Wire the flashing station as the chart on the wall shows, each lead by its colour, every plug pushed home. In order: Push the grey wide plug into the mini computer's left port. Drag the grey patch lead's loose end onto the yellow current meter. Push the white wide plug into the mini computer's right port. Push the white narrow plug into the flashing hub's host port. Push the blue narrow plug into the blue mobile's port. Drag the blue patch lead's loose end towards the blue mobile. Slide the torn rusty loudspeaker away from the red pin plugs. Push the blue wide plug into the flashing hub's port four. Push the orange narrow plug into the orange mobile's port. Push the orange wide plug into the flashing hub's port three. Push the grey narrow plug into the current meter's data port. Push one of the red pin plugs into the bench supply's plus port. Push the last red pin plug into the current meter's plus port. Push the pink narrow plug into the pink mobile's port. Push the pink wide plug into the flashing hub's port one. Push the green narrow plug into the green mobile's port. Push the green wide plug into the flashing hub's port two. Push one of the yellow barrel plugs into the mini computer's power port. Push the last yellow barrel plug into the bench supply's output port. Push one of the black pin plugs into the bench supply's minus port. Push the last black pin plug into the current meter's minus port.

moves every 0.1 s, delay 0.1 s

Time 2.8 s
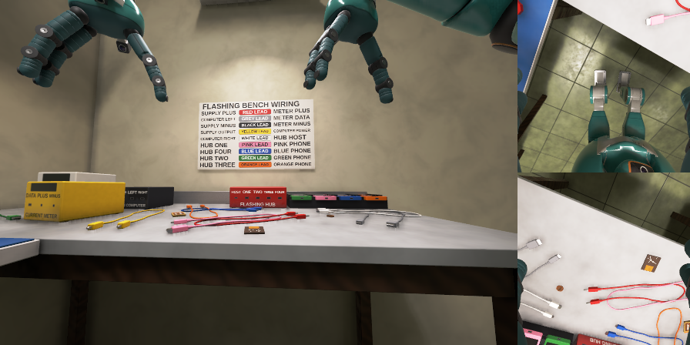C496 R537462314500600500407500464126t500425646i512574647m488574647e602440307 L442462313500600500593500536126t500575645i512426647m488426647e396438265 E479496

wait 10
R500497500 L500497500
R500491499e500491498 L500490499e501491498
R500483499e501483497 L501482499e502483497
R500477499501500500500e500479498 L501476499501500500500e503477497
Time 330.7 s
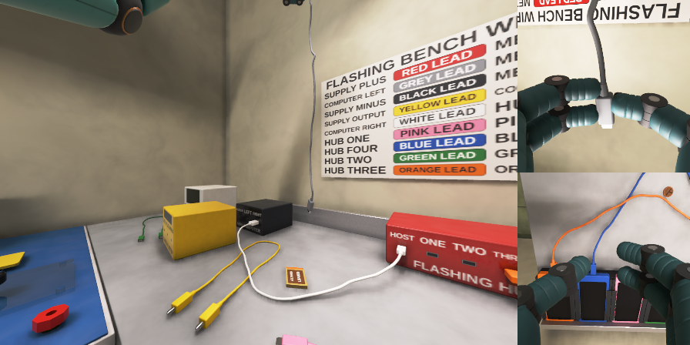C500 R625489240500600500420500561021t500480646i512519647m488519646e621445167 L535389356587526542456500590007t500514629i512490630m488489630e443434315 E522500

hold
hold
hold
hold
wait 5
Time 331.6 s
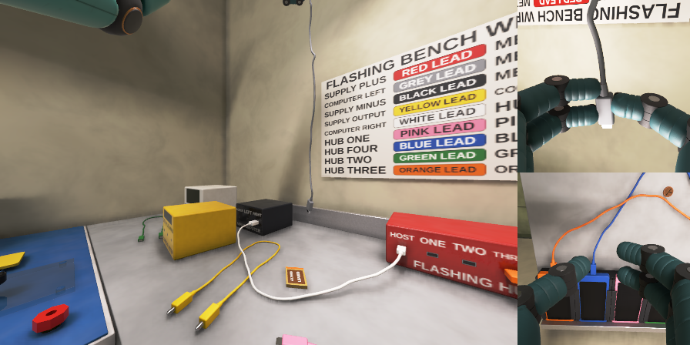C500 R625489240500600500420500561021t500480646i512519647m488519646e621445167 L535389356587526542456500590007t500514629i512490630m488489630e443434315 E522500

hold
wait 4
L502502500
L505505501
L509510503500499501500
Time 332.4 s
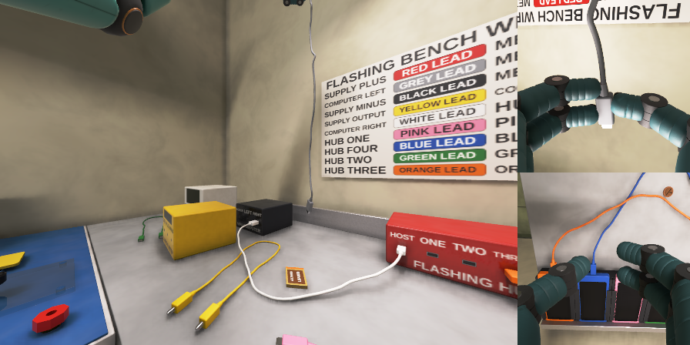C500 R625489240500600500420500561021t500480646i512519647m488519646e621445167 L536389356587526542456500590007t500514629i512490630m488489630e443434315 E522500

L512514504
L514516504499498501500
L515516504499498501500
L514515504499498501500
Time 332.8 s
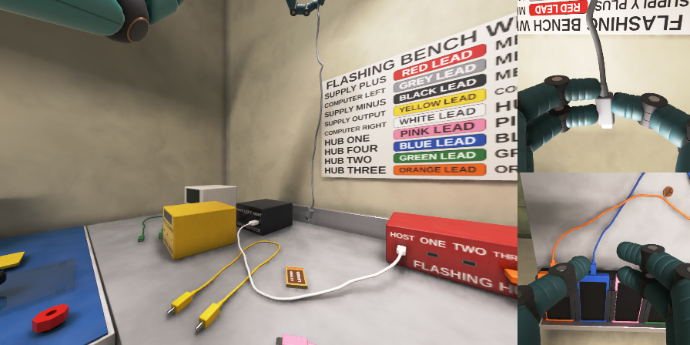C500 R625489240500600500420500561021t500480646i512519647m488519646e621445167 L541395357585528544454500589007t500514629i512490630m488489630e444436316 E522500

L513515505499498502500
L513515505
L512516504500498501500
L506515503500498501500
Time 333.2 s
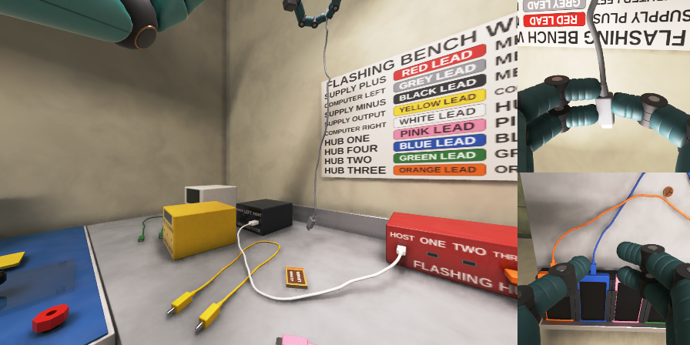C500 R625489240500600500420500561021t500480646i512519647m488519646e621445167 L547403360583530546451500587007t500514629i512490630m488489630e448439318 E522500

L499512501499499501500
L491509499
L486505497499500501500
L484504495
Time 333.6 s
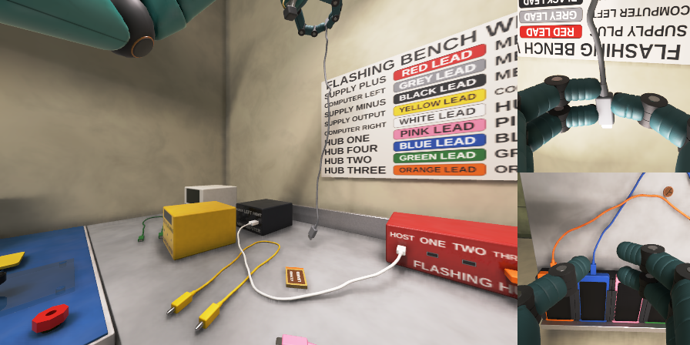C500 R625489240500600500420500560021t500480646i512519647m488519646e621445167 L545407360582531547450500587007t500514629i512490630m488489630e446441319 E522500

L485505495500500502500
L485505496e483501499
L484504496499500501500
L483505496
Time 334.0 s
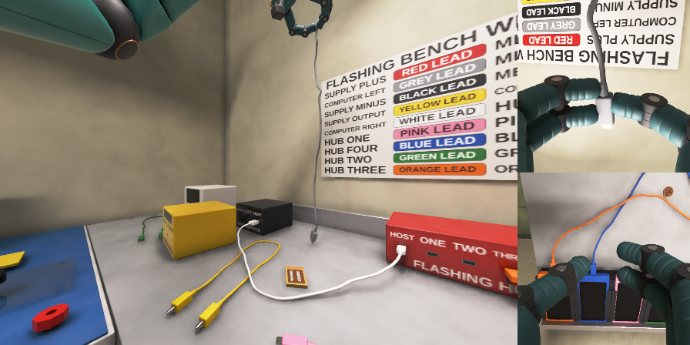C500 R625489240500600500420500561021t500480646i512519647m488519646e621445167 L538409358582533547450500587007t500514629i512490630m488489630e439441319 E522500

L483506496499500501500
L483510496499500502500
L482511496499500503500
L482511496498501503500
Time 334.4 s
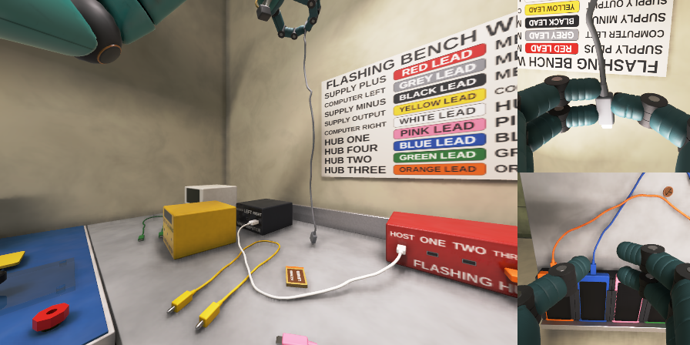C500 R625489240500600500420500561021t500480646i512519647m488519646e621445167 L531412356581535547450500587007t500514629i512490630m488489630e431443319 E522500

L482511496498501502500
L481511497499500502500
L481511497499500503500
L483510498498500503500
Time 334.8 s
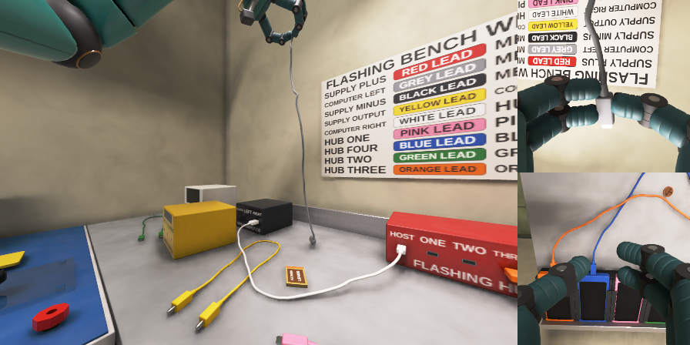C500 R625489240500600500420500561021t500480646i512519647m488519646e621445167 L523417354580539546450500587007t500514629i512490630m488489630e423446318 E522500

L485509498
L489507498499500502500
L493504498
L497502499
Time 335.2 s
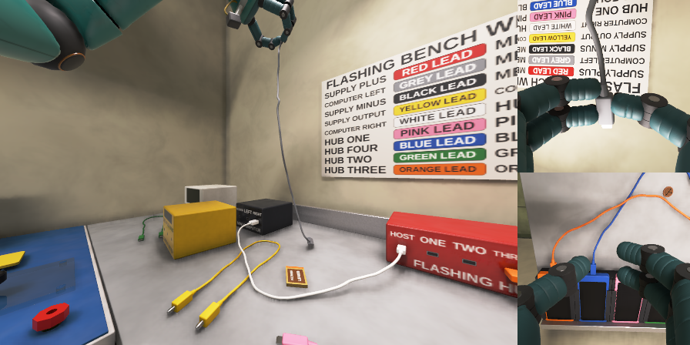C500 R625489240500600500420500561021t500480646i512519647m488519646e621445167 L517421353579542545450500587007t500514629i512490630m488489630e417447316 E522500

hold
hold
hold
hold
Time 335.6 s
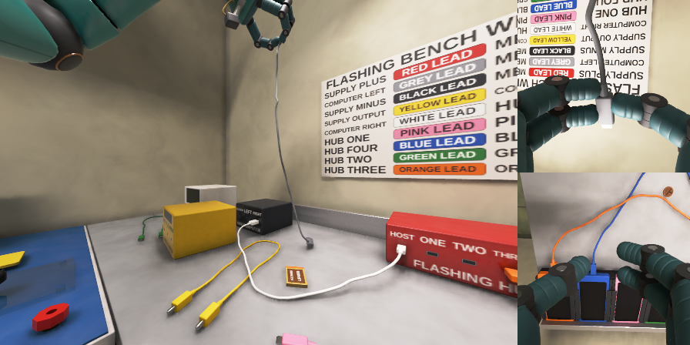C500 R625489240500600500420500561021t500480646i512519647m488519646e621445167 L516421353579543545450500587007t500514629i512490630m488489630e417448316 E522500

hold
L497503499
L492508498499500502500
L486514497498499503500
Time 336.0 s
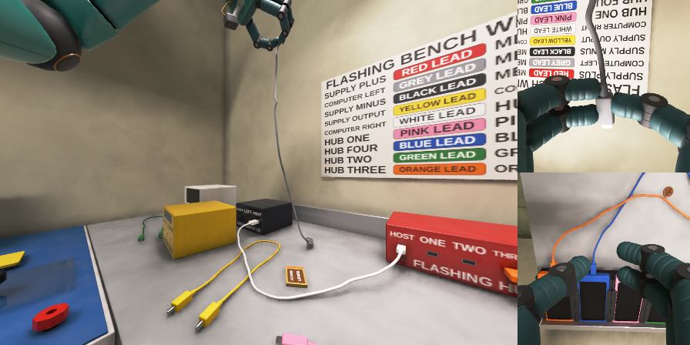C500 R625489240500600500420500561021t500480646i512519647m488519646e621445167 L515423353578544545450500587007t500514629i512490630m488489630e415448316 E522500

L483518495497499504500
L480521495497499505500
L478522496497499506500
L477523496496498506500
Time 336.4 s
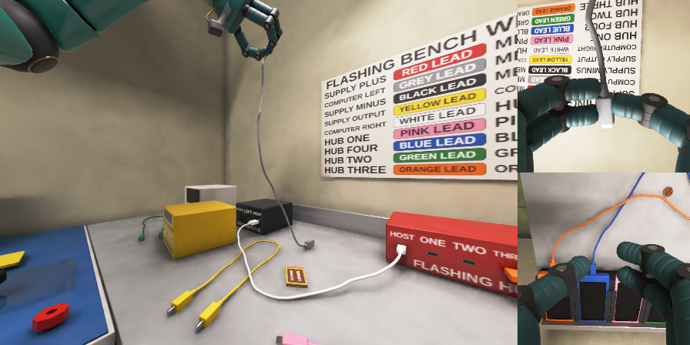C500 R625489240500600500420500561021t500480646i512519647m488519646e621445167 L506432351574551544449500586007t500514629i512490630m488489630e407450313 E522500

L477523496496498506500
L476523496496499506500
L476524495496499506500
L477524494496498506500
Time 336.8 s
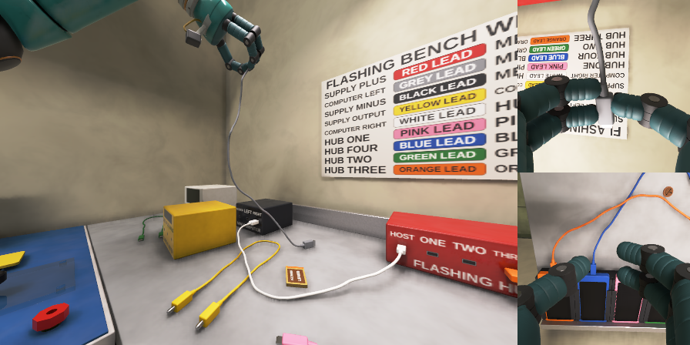C500 R625489240500600500420500561021t500480646i512519647m488519646e621445167 L497441349569558543447500585007t500514629i512490630m488489630e400452309 E522500

L479524493496497506500
L479524491496496506500
L478524489495496506500
L478523489495496506500
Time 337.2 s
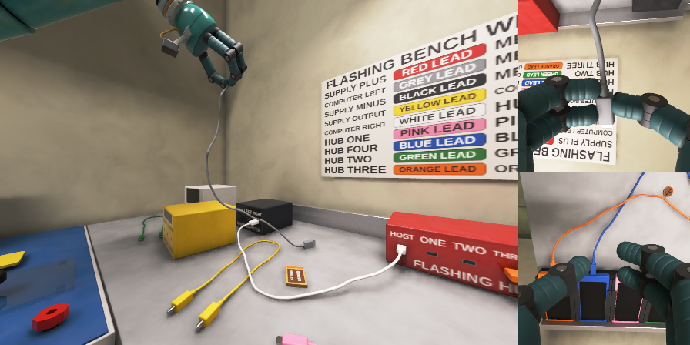C500 R625489240500600500420500561021t500480646i512519647m488519646e621445167 L487452346561566543442500582007t500514629i512490630m488489630e392453302 E522500

L479522490495495506500
L480521490495495506500
L480521490495495507500
L480521490495496506500
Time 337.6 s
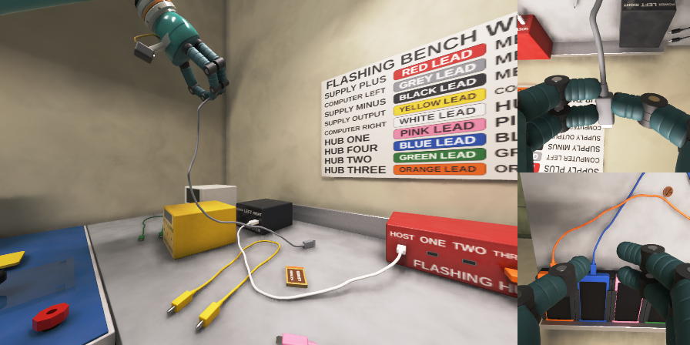C500 R625489240500600500420500561021t500480646i512519647m488519646e621445167 L478462341552575542437501577007t500514629i512490630m488489630e385452294 E522500

L480520492496496506500
L485515494497497505500
L492510495498498503500
hold
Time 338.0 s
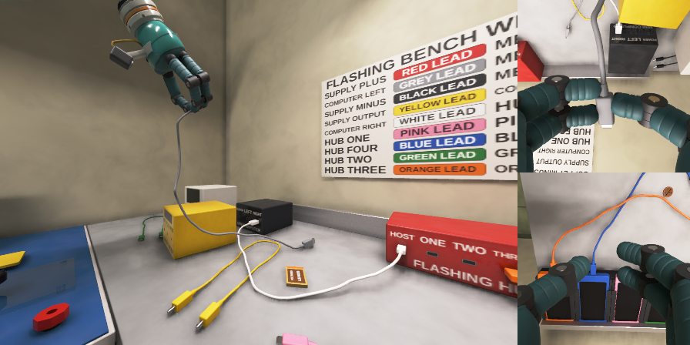C500 R625489240500600500420500561021t500480646i512519647m488519646e621445167 L470469338544580540433500574007t500514629i512490630m488489630e381450288 E522500

L499501500
L500500500499500500500
hold
hold
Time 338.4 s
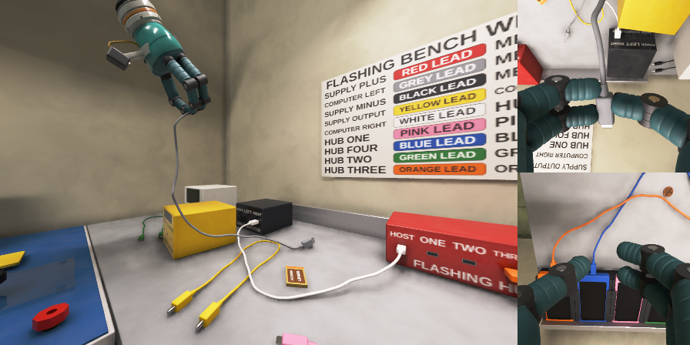C500 R625489240500600500420500561021t500480646i512519647m488519646e621445167 L470470337543581540432500573007t500514629i512490630m488489630e380450287 E522500

L496503499499500501500
L491507498498499502500
L485514497497498504500
L480520496495498505500
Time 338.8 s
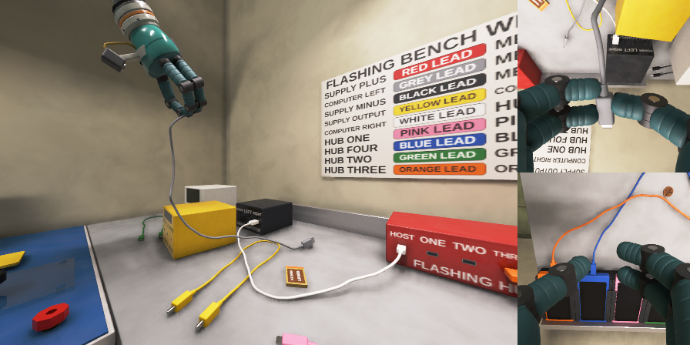C500 R625489240500600500420500561021t500480646i512519647m488519646e621445167 L467472337541583538431500573007t500514629i512490630m488489630e379449285 E522500

L478522496494498506500
L478522496494497506500
L479522497494497506500
L478521498494498506500
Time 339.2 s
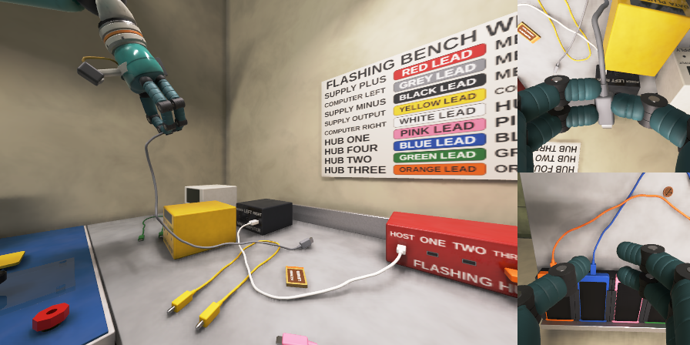C500 R625489240500600500420500561021t500480646i512519647m488519646e621445167 L456484335531590532428500570007t500514629i512490630m488489630e376447277 E522500

L478521499494498506500
L479522500494499506500
L481523504494501506500
L482522509495503506500
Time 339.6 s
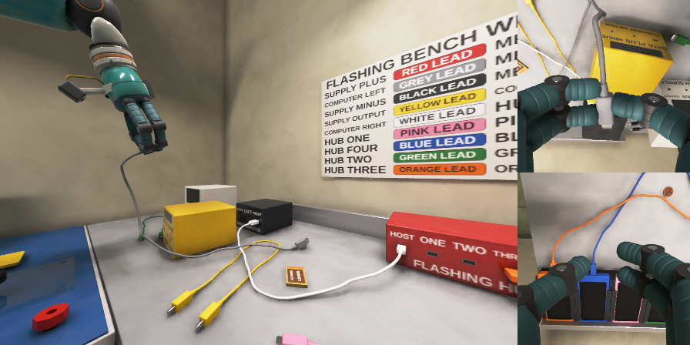C500 R625489240500600500420500561021t500480646i512519647m488519646e621445167 L448492335523594524427500569007t500514629i512490630m488489630e375446275 E522500

L483523512495504506500
L483524512495505506500
L482524511495505506500
L481525511495505506500
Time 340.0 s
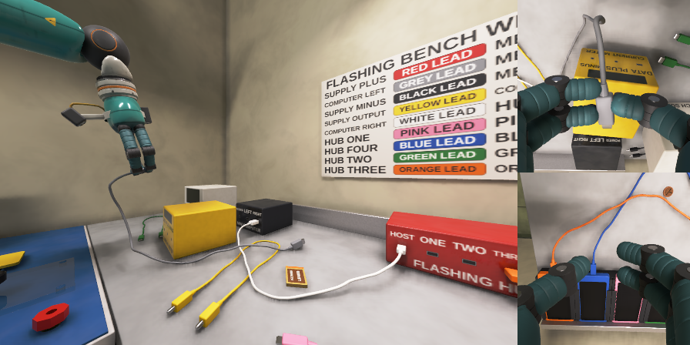C500 R625489240500600500420500561021t500480646i512519647m488519646e621445167 L440503339516597515432500574007t500514629i512490630m488489630e376447278 E522500

L482525511495505506500
L484524511496505505500
L489524511496505504500
L492524511496505503500
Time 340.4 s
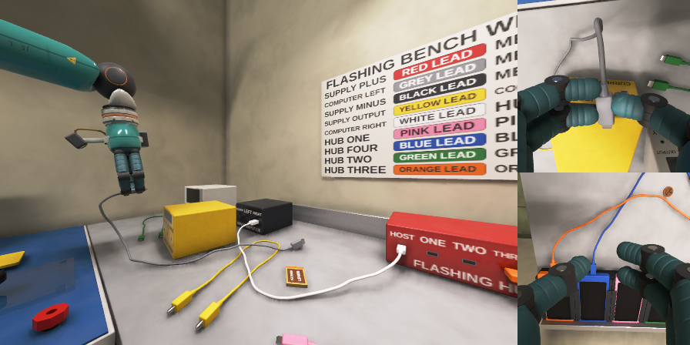C500 R625489240500600500420500561021t500480646i512519647m488519646e621445167 L432514344510599507438500578007t500514629i512490630m488489630e377451283 E522500

L495525510497505502500
L497525509497504501500
L498526508497504501500
L499526508497504501500e506510513
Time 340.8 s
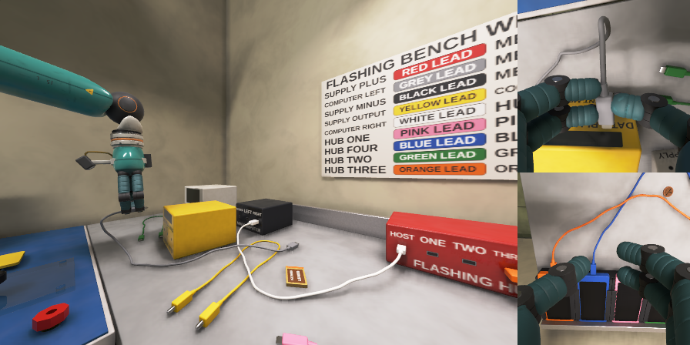C500 R625489240500600500420500561021t500480646i512519647m488519646e621445167 L430525348507600501444503583007t500514629i512490630m488489630e379456289 E522500

L500524507497504501500
L501522508498504501500
L502518506498502501500
L505511506499501501500
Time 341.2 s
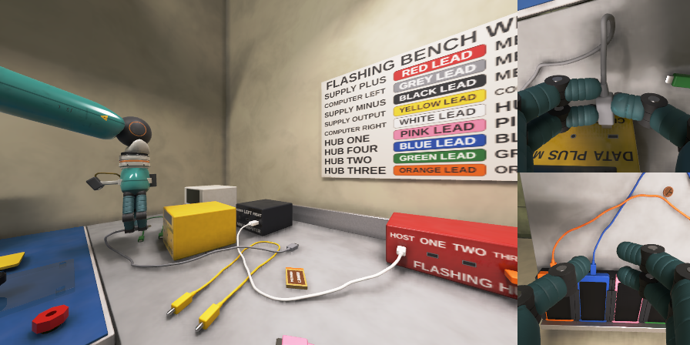C500 R625489240500600500420500560021t500480646i512519647m488519646e621445167 L430536351506600496449506586007t500514629i512490630m488489630e382462295 E522500

L506507505
L507506505
L505504504
L503502503
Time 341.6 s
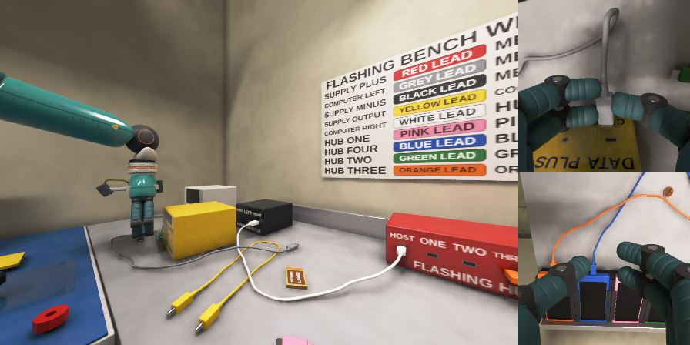C500 R625489240500600500420500561021t500480646i512519647m488519646e621445167 L433539353505600495449507586007t500514629i512490630m488489630e384466298 E522500

hold
L501500501
hold
hold
L501499502500500498500
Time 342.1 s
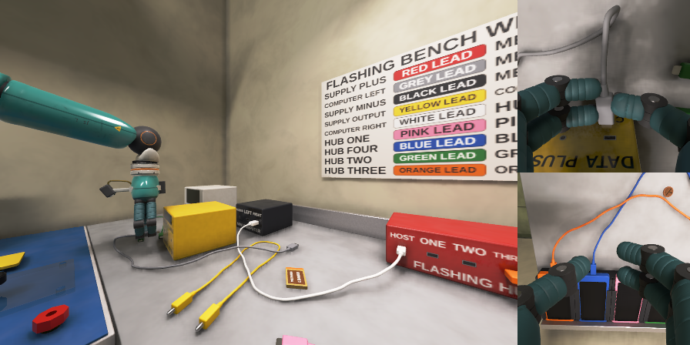C500 R625489240500600500420500561021t500480646i512519647m488519646e621445167 L433539354505600495449506586007t500514629i512490630m488489630e385466299 E522500

L503499504499499497500
L503500504
L504500503
L502500502
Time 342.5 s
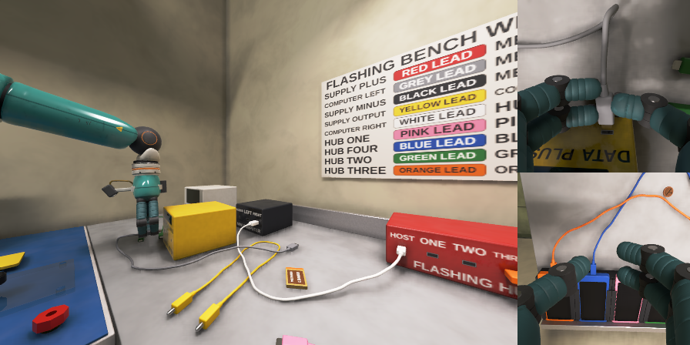C500 R625489240500600500420500561021t500480646i512519647m488519646e621445167 L434539355508600495449509585007t500514629i512490630m488489630e385467300 E522500

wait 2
L500500500
hold
L501500500
hold
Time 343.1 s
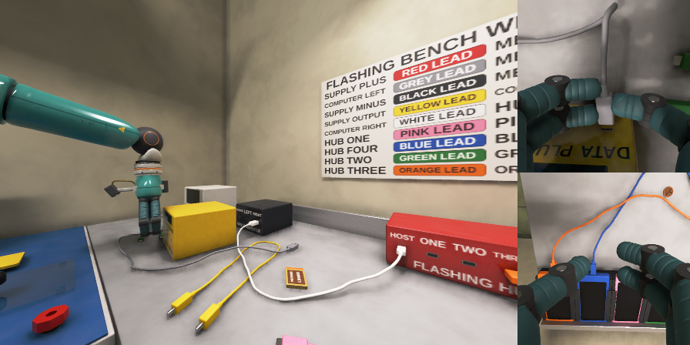C500 R625489240500600500420500561021t500480646i512519647m488519646e621445167 L435539356508600495449509585007t500514629i512490630m488489630e386467300 E522500

L502500501
hold
L503500502
L503500503
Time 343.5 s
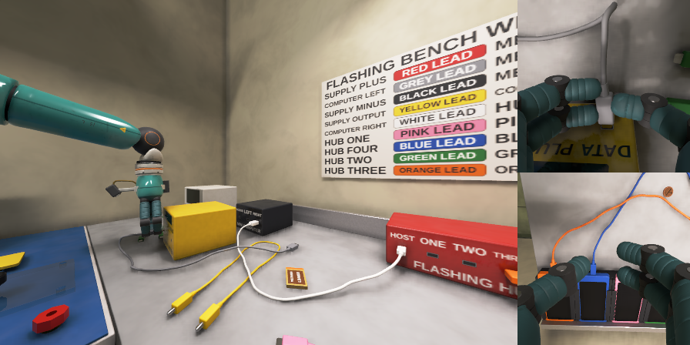C500 R625489240500600500420500561021t500480646i512519647m488519646e621445167 L436539356508600495449509585007t500514629i512490630m488489630e386468301 E522500

L504500503
L505499504t500494497i500505498m500506498
L505500504t500493496i500506497m500506497
L505500503m500507497
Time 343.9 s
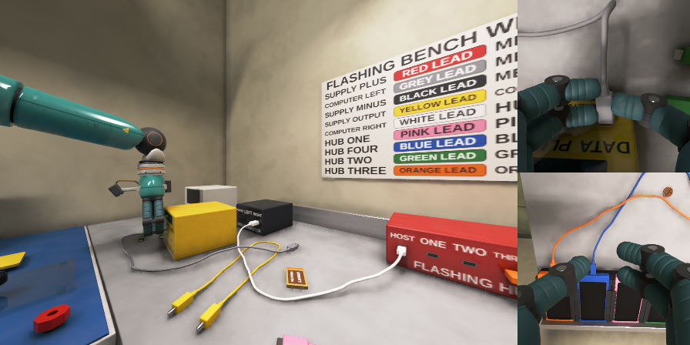C500 R625489240500600500420500561021t500480646i512519647m488519646e621445167 L436539357507600494448509585007t500513629i512490630m488489631e387468302 E522500

hold
Lt500493496
hold
hold
L505500504
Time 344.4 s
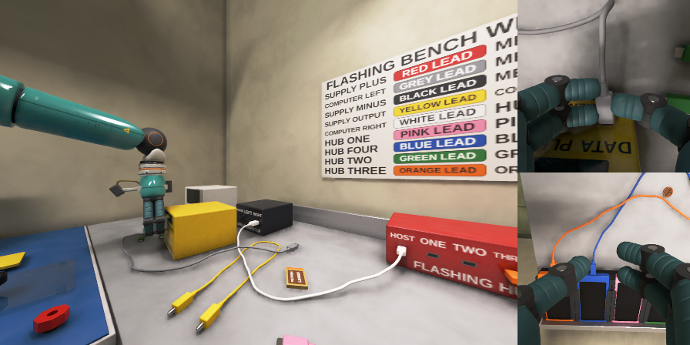C500 R625489240500600500420500561021t500480646i512519647m488519646e621445167 L436539357508600494448509585006t500513629i512490630m488490630e387469302 E522500

L506500505
L506500504
hold
hold
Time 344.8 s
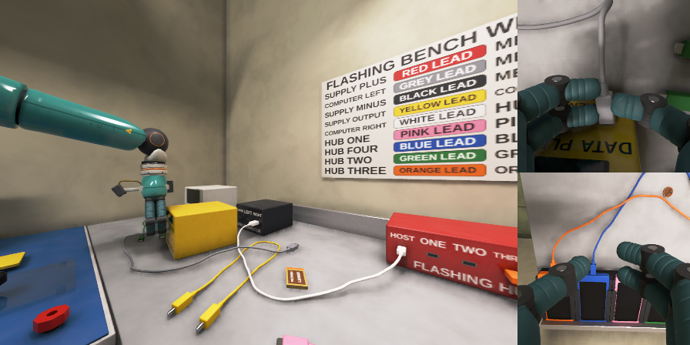C500 R625489240500600500420500561021t500480646i512519647m488519646e621445167 L437539358508600494448509585006t500513629i512490630m488490630e388469303 E522500

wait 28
R500500501t500502500i500499500m500499500
R495499505501499500500t500506500i500494500m500495500
R488499510502497500500
R478498517504494499500t500506500i500494500m500495500
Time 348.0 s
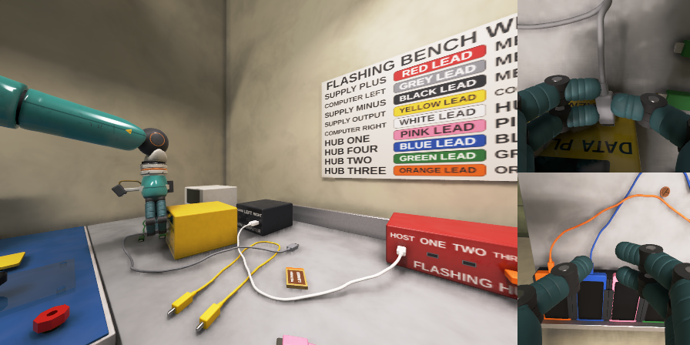C500 R622489242500600501419499559014t500484646i512515647m488516647e622446168 L437539358507600495448509585006t500513629i512490630m488490630e388469303 E522500

R468498524505492498500t500505500i500495500m500495500 L504500501
R462497528506490497500t500502499i500498499m500499500
R460497530506490498500t500506497i500495498m500496498 L503500502
R461496530507490498500t500501500i500499500m500498500
